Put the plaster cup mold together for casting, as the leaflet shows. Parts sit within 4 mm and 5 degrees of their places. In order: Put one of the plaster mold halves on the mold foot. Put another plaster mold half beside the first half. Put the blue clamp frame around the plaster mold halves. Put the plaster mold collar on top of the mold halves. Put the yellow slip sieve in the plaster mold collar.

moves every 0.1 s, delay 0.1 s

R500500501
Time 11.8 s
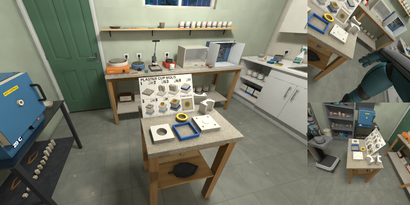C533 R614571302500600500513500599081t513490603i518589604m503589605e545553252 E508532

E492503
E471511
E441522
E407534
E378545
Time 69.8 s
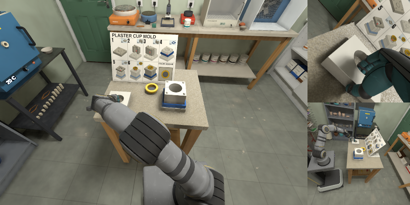C550 R448642364501599511507489599027t513519604i517559605m503560605e496564280 E495549

R501456501
R501456501
R501465500
R500479500
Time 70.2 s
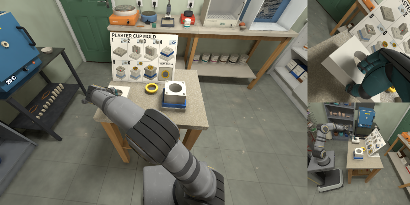C550 R448629364501599511507489599027t513519604i517559605m503559605e500561279 E495549

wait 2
Rt501521494
hold
R502497500501500500500
R504492500
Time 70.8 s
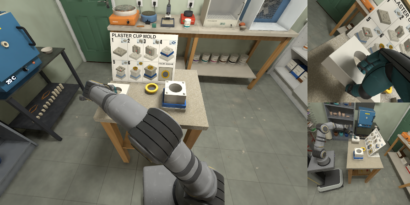C550 R448626364501599511508489599027t513519604i517559605m503559605e501560279 E495549

R510486500
R527481500501500500500
R544479499502500500500
R557478499
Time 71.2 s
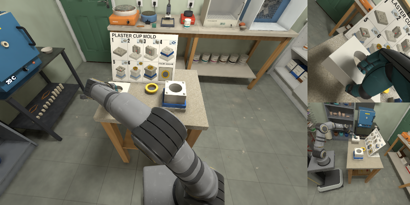C550 R451623364501599511507489599027t513519604i517559605m503559605e504558278 E495549

R560479498
R562479500501501499500
R562479500
R563478500
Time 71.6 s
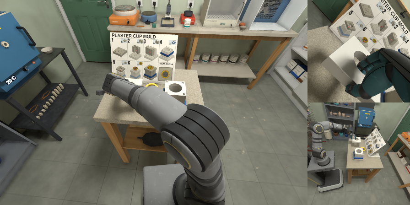C550 R470616363501599513507487599027t513519604i517559605m503559605e519550273 E495549

R564478499501500499500
R565478500
R566479500502500499500e551499484
R566479500e550503484
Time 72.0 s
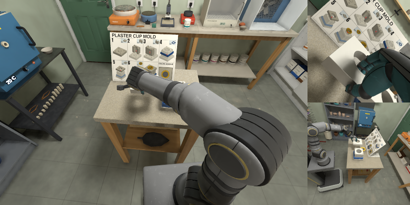C550 R492609363502599514507486599027t513519604i517559605m503559605e535547268 E495549

R565480499e548506483
R563483500501500499500e542508483
R559489501e535509484
R548503501
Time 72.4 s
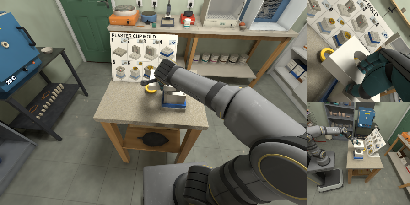C550 R514602363502599515507485599027t513519604i517559605m503559605e552548262 E495549

R535516500
R521523500
R511522500
R504514500
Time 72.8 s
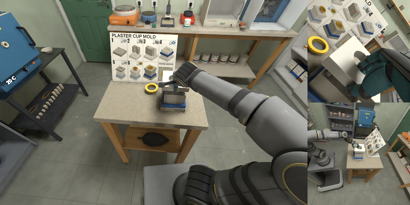C550 R528606363503599515507485599027t513519604i517559605m503559605e558550258 E495549

hold
R501501500
hold
hold
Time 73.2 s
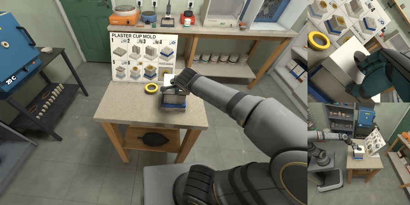C550 R529610362503599515507485599027t513519604i517559605m503559605e557550258 E495549

R499502501501501500500
R498506501502501500500
R498509502t500521494i501485496
R499509502
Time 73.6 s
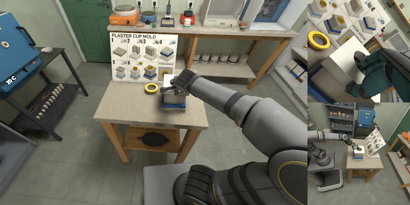C550 R529611363503599516508484598027t513519604i517559605m503559605e556550258 E495549

R500506502
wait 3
R500501501500500500500t500511498i500492498m500496499
Rt501500500i500499500m500499500
Rt500499500i500501500m500501500
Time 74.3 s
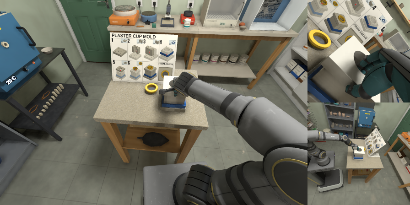C550 R528613363503599516509484598028t512518605i518559606m503559605e555549259 E495549

Rt500499500i500502500m500502500
Rt500499500i500502500m500502500
Rt500498500i500503500m500503500
Rt500492500i500508500m500508500
Rt500487500i500513500m500513500
Rt500484500i500516500m500516500
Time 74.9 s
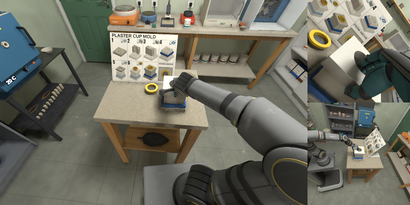C550 R528614363503599516508483598037t512514605i518563606m503564606e555549259 E495549

Rt500483500i500517500m500518500
Rt500484498i500516498m500516499
hold
hold
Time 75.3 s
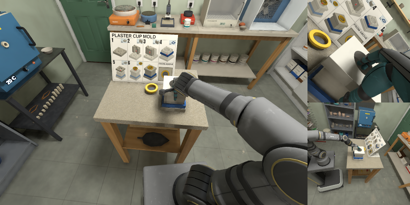C550 R528614363503599516508483598077t512495605i518585606m503584606e555549259 E495549

hold
hold
hold
hold
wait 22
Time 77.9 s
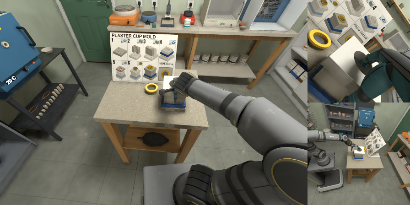C550 R528614363503599516508483598081t512489603i518588605m503589605e555549259 E495549

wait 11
R500495501
R500487501
R497475504
R492462509e503501506
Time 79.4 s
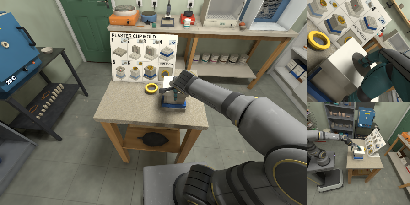C550 R528611363503599516509483598081t512489603i518588605m503589605e555549259 E495549

R483464520498501500500
R472479534495502501500
R464498544493503501500
R460508550494503501500
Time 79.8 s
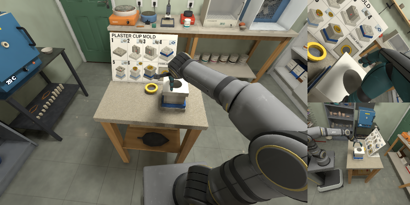C550 R522601371503599512510487599081t512489603i518588605m503589605e551548264 E495549

R460513551495503501500
R461518553495503502500
R463528551494503502500
R467539547494503503500
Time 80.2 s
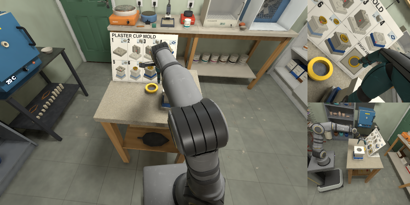C550 R508605387502600505514495599081t512489603i518588605m503589605e519551279 E495549

R474549537496503502500
R483556527498502502500
R491553516
R498543508
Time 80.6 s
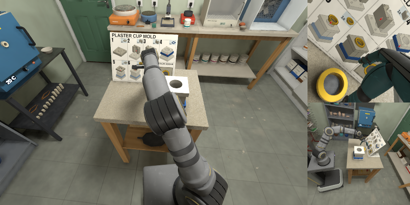C550 R499622399500600499517501599081t512489603i518588605m503589605e507563295 E495549

R501528503
hold
R501505500
hold
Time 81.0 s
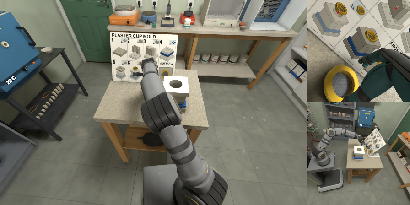C550 R499631400500600500517500599081t512489603i518588605m503589605e505567298 E495549

hold
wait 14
R501509500
R500517500
R499524501
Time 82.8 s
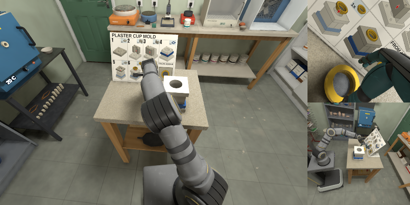C550 R499633400500600500517500599081t512489603i518588605m503589605e505567298 E495549

R499524502
R500517501
hold
R501502500
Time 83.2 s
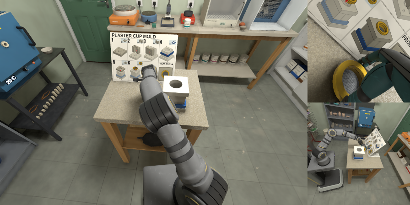C550 R498640400500600500517500599081t512489603i518588605m503589605e504569299 E495549

hold
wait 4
Rt500508502i500497501m500496501
Rt500510502i500495501m500494501
Ri500495500m500495500
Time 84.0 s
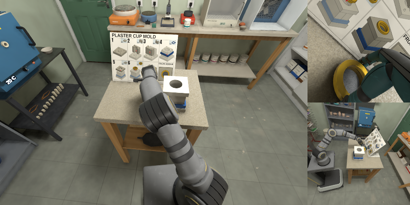C550 R498640400500600500517500599081t512492604i518586605m503588605e504569300 E495549

Rt500501501i500501500m500496500
Ri500503499m500496499
Rm500495500
Rt500505501i499500500m501500500
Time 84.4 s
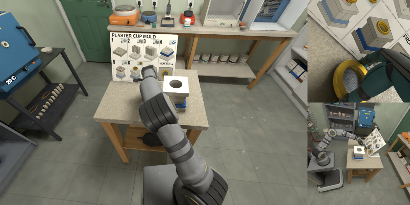C550 R498640400500600500517500599079t512493604i518585606m503583605e504569300 E495549

Rt500514502i500495501m500498500
Rt501521502i500490502m500495500
Rt501521502i500488502m500492500
R501498500i499488502m500490500
R500492500t500519501
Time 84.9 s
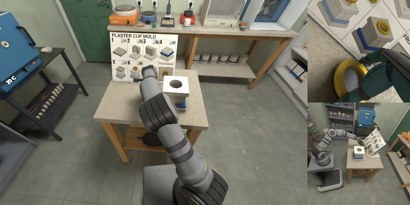C550 R498640400500600500517500599074t513497605i518584606m503584605e504569300 E495549

R500483500
R500468500
R501457500
R501458500
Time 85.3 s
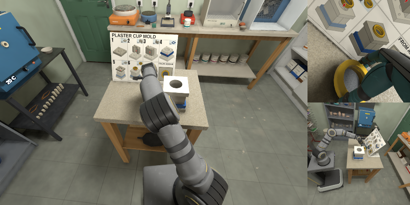C550 R498636400500600500517500599074t513497605i518584606m503583605e504568299 E495549

R501467500
R501481500
hold
hold
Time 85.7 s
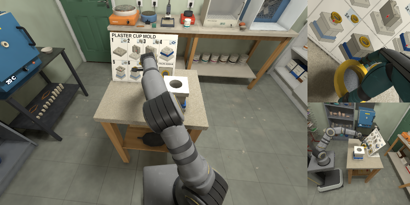C550 R498624400500600500517500599074t513497605i518584606m503583605e506565297 E495549

hold
hold
R501492500
R501483500
R502466499
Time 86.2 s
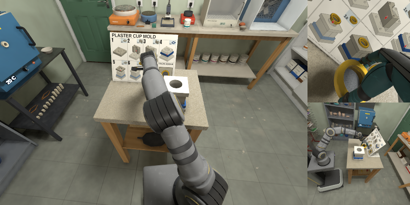C550 R498623400500600500517500599074t513497605i518584606m503583605e507565297 E495549

R504454496t499519501i500489502m501491500
R512447490499500500500
R522448483498500500500
R533459474495500500500
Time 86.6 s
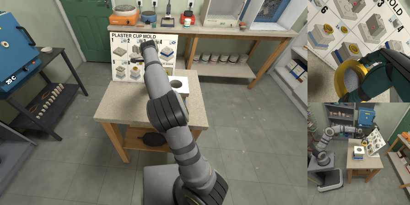C550 R499609399500600500517500599074t512497605i518583606m503583605e509563295 E495549

R542473467494500500500
R547487462492500500500
R549495461492500500500
R549500461491500500500
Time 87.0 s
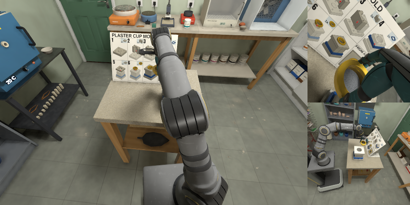C550 R511598388500600494517506598074t512496605i518583606m503583605e517555288 E495549

R546504464492500500500
R535508473494500500500
R522511483
R510510493498500499500
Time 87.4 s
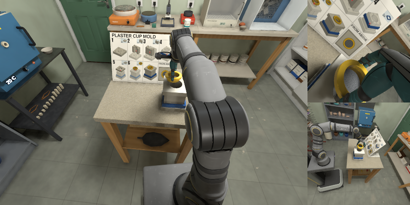C550 R527599376499599486517514598074t512496605i518583606m503583605e527549279 E495549

hold
hold
Rt501519502i498490502m501491501
hold
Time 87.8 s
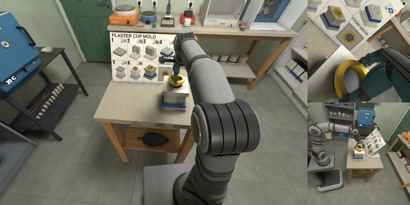C550 R529602374500599484517516597074t512496605i518583606m503583605e529549277 E495549

hold
R501504501500500501500
R502507502
R503507501501500500500
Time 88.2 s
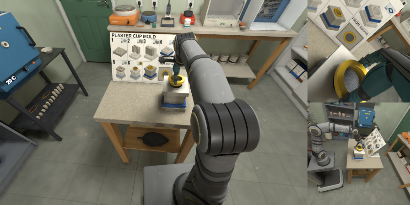C550 R529602374500599484517516597074t512496605i518584606m503583606e529549277 E495549

R503504501502499498500
R502502502502499496500
R502501503502499494500
R500502504503500492500
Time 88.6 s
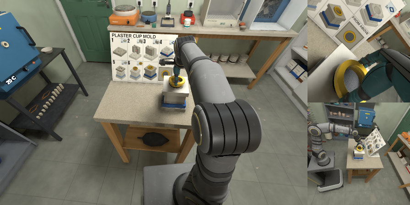C550 R530604374501599486516514598074t512496605i518584606m503583606e529549277 E495549

R498502504505500491500
R496502502508499492500
R496502500510499494500
R497501498511499499500
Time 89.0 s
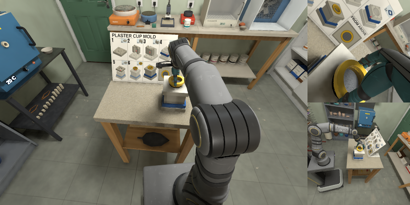C550 R530604375511599490517508598074t513495605i517583606m503582606e529549276 E495549

R498501497510499504500
R501501496508499509500
R503501495506499511500
R504502497502500509500
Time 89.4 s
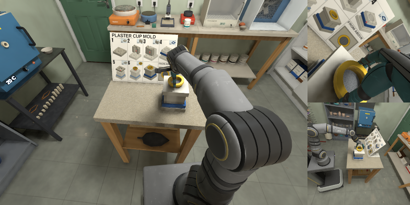C550 R529605375509600502516496599074t512495605i517583606m503582606e535547271 E495549

R504504499498500506500
R503508502495500503500
R503509504495500502500
R502507504
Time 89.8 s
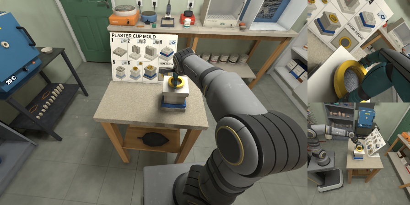C550 R529606374500600503516497599074t512496605i517583606m503583606e537547270 E495549

hold
hold
hold
Rt500515502i500493502m500494500
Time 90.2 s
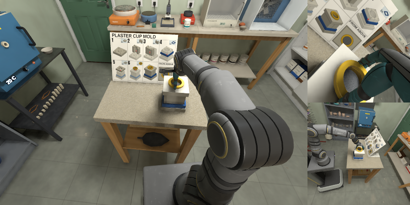C550 R530608375499600500516500599074t512496605i517583606m503583606e535547272 E495549

Rt500505501i500498501m500498500
Rt500499500i500501500m500501500
Rt500499500m500502500
Rt500499500i500502500m500502500
Rt500499500m500503500
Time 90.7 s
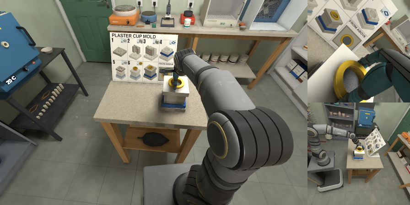C550 R530608375499600500516500599078t513493604i518584606m503584606e535547272 E495549

Rt500499500m500503500
Rt500499500
hold
Rt500499500m500502500
Rt500498500i500502500
Ri500503499
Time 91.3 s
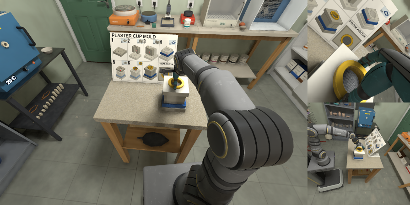C550 R530608375499600500516500599081t513491604i518586605m503588606e535547272 E495549

Rm500501499
hold
Rt500499500i500503499
hold
hold
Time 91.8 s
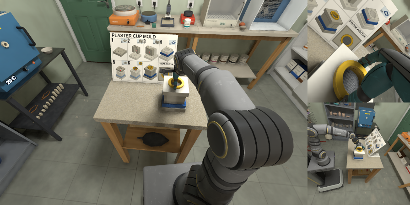C550 R530608375499600500516500599081t513489603i518587605m503589605e535547272 E495549

hold
R501494500
R501487499
R501476492
R501469483
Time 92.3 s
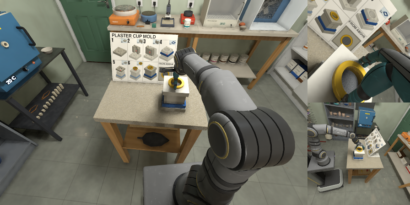C550 R530607375499600500516500599081t513489603i518589604m503589605e535547271 E495549

R503466471
R505468461
R506470457
R505472459
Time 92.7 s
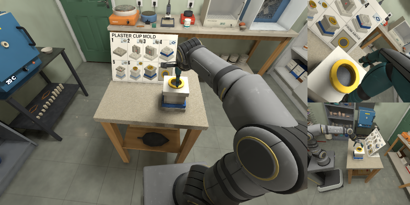C550 R530596366499600500516500599081t513489603i518589604m503589605e547547264 E495549

R503478468
R502484477
R502492487
hold
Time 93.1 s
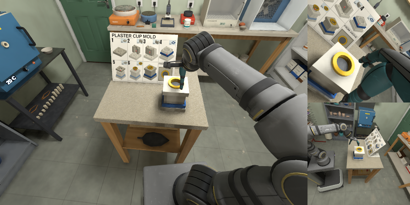C550 R531588354499600501516499599081t513489603i518589604m503589605e556550256 E495549

R500499499
hold
hold
hold
hold
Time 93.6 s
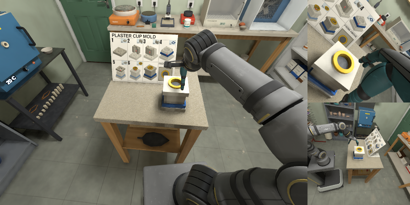C550 R531587353499600500516500599081t513489603i518589604m503589605e557550255 E495549

R500501501
hold
hold
hold
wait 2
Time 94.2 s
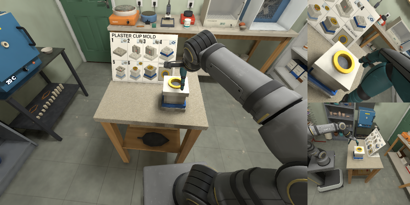C550 R531587353499600500516500599081t513489603i518589604m503589605e557550255 E495549

hold
hold
hold
hold
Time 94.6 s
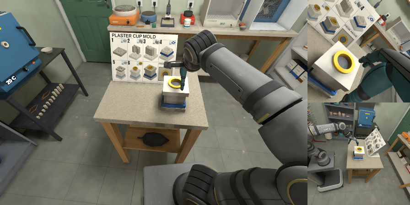C550 R531587353499600500516500599081t513489603i518589604m503589605e557550255 E495549

hold
hold
hold
hold
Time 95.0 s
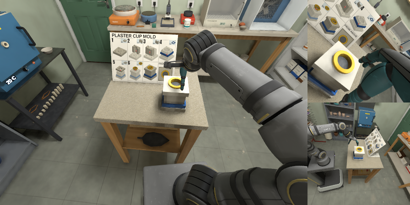C550 R531587353499600500516500599081t513489603i518589604m503589605e557550255 E495549

done
